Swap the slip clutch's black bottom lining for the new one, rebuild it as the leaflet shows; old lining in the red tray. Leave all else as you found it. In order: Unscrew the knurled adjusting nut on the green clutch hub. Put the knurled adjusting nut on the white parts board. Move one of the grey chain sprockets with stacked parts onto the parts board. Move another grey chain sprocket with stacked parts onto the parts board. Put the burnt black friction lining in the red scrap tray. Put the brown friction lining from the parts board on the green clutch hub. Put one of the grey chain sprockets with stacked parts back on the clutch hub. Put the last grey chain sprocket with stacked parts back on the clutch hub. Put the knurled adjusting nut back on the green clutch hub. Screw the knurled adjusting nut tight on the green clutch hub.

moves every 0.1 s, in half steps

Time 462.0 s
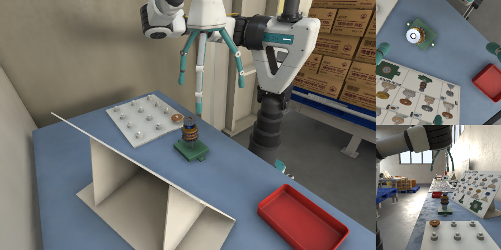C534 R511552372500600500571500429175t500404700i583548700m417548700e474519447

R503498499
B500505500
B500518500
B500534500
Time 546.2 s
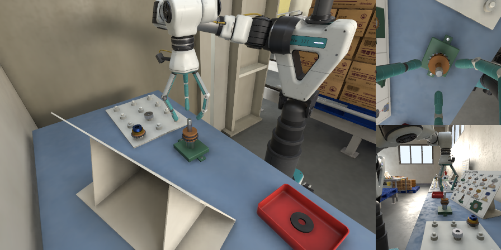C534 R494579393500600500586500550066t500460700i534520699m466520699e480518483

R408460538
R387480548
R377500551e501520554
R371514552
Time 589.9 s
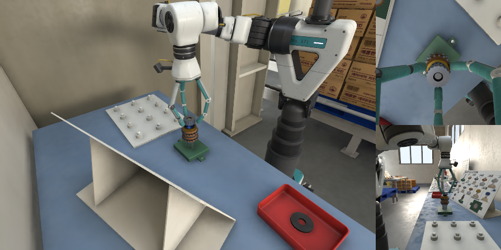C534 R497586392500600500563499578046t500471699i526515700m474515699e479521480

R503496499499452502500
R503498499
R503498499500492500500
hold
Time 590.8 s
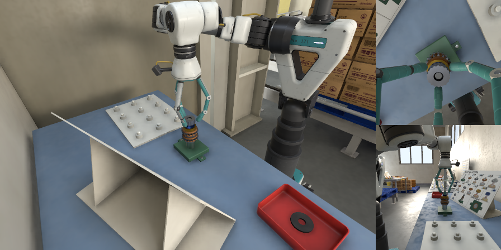C534 R498586391500600500546500589041t500473699i524514700m476514699e479522480

R502498501500528500500t500504500i496497500m504498500
R502498501500548500500t500499500i500499500m504497500
R502498501500572500500t500501500i498499500m501499500e501492506
R503498499500602500500t500508498i489495497m510493497
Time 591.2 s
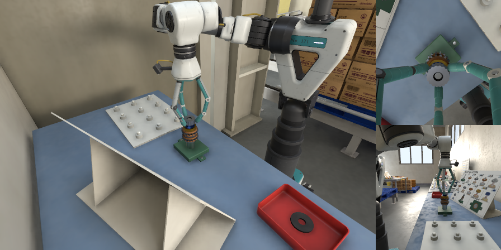C534 R498586392500600500565500576037t500475700i522512700m478513700e479521481

R503498499500626500500t500515495i481490493m518489493
R503498499499642502500t500513496i485492494m516490494e503486502
R503496499500650500500t500513496i482490493m517488493
R503496499500654500500e505480503
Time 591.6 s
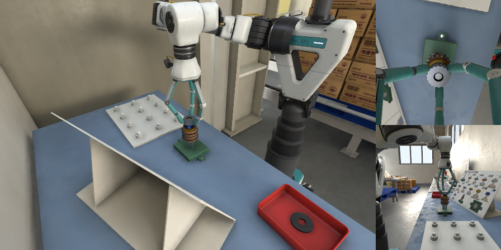C534 R498586391500600500599500515033t500477698i520511699m480513699e479519481

R503496499500654500500t500514496i481490493m518487493
R503496499500654500500i480490493m518486493
R503496499500654500500t500515496i478489493m519485493e505482503
R503496499500654500500t500516495i477488492m520484492
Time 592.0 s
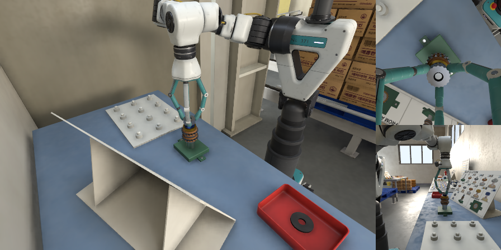C534 R498586391500600500577500436033t500477698i520511699m481513699e480516481

R503496499500656500500t500517495i476488491m521484491
R503496499500656500500t500519494i473487490m523483490e505482506
R503496499500654500500
R503496499500654500500
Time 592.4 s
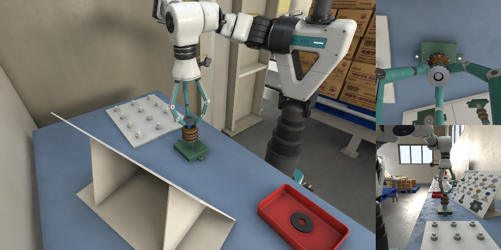C534 R498586391500600500504500400033t500477698i520511699m481513699e481513481

R503496499500650500500i473488490m523482490e506482502
R502496501500634500500
R502496501500612500500
R503496499500596500500
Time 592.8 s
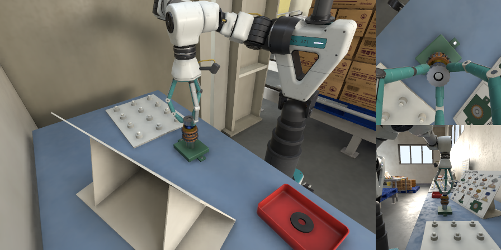C534 R498586391500600500435500424033t500477698i521510699m482514699e482510482

R503496499500588500500i471490490m521481491e505486503
R503496499502586501500
R503496499501584503500i471492490m519479491
R503496499499584502500
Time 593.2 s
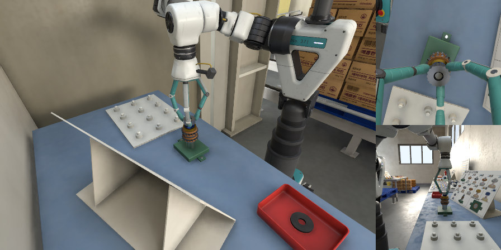C534 R498587392500600500407500462033t500477699i522509699m483514699e482508481

R503496499499584502500i470494490m518478491
R503496499500584500500e505488503
R503498499500494500500i469495490m517477491
hold
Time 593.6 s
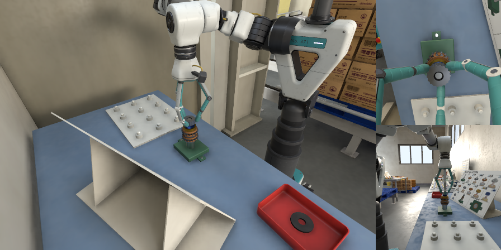C534 R498587392500600500400500498033t500477698i522508699m483515699e483506482

Ri468496490m516475491
hold
Ri470493489m520478490
Rt500516495i476492492m519483492
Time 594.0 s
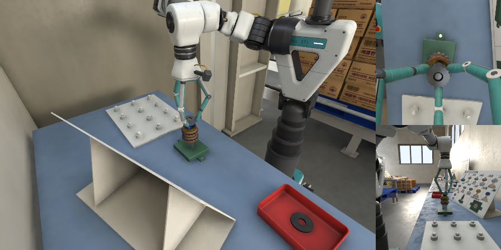C534 R498587391500600500402500480033t500477698i519511699m480512699e483508482

R503496502t500507498i490497497m508492497
Rt500499500i501500500m499500500
R503494502t500499500i501501500m499500500
R503492502t500498500i501501500m498500500
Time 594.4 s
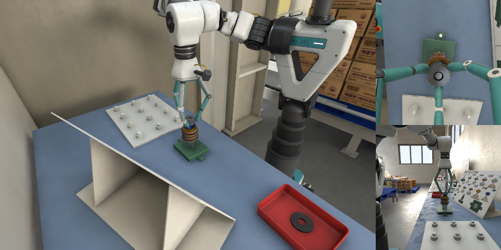C534 R498586392500600500402500481037t500475699i522512699m479513699e483507482

R503476499t500498500i501502500m498501500
R503458499t500496500i503503500m496502500
R503436499t500490500i509506500m491505500
R504420501t500485501i513508500m487507500
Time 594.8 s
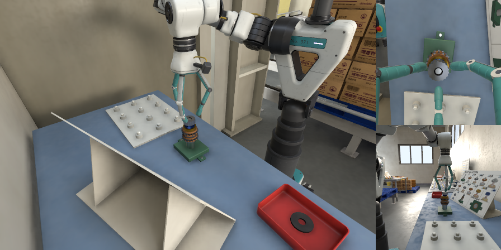C534 R498580392500600500402500481052t500467699i528516699m472516699e483506482

R504410501t500482501i515509500m484508500e514464500
R503406499t500482500i515509500m484509500
R504404498t500482500i515509500m484509500
R503404499t500483500i515509500m485509500
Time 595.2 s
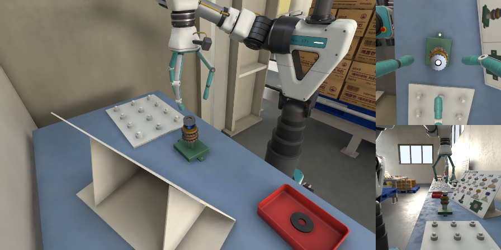C534 R498565391500600500402500481098t500443699i547528700m452527700e486500482

R504414501t500483500i515509500m485509500
R504426501t500483500i515509500m485509500
R504448501t500483500i515508500m485509500
Rt500483500i515508500m485509500
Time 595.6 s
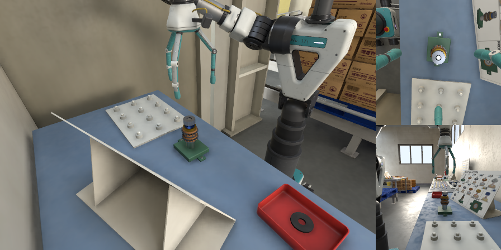C534 R498555392500600500402500481143t500421700i567539700m433539700e488496482

Rt500483500i515508500m485509500
Rt500486500i514508500m486508500
hold
hold
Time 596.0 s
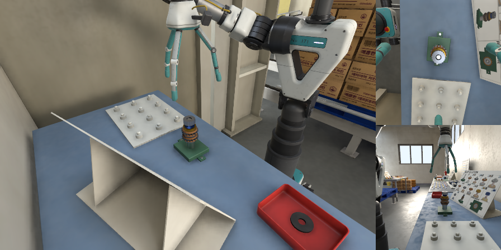C534 R498554392500600500402500481175t500404700i583548700m416549700e488495482

hold
hold
hold
hold
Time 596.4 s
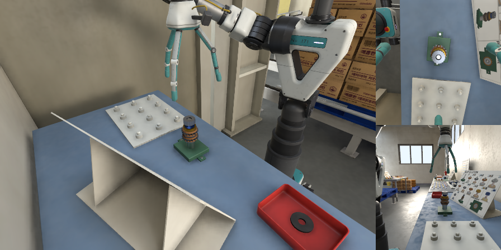C534 R498554392500600500402500481175t500404700i583548700m416549700e488495482

hold
hold
hold
hold
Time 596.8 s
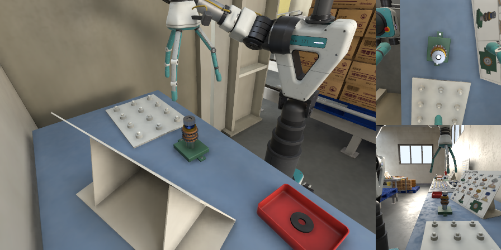C534 R498554392500600500402500481175t500404700i583548700m416549700e488495482

done
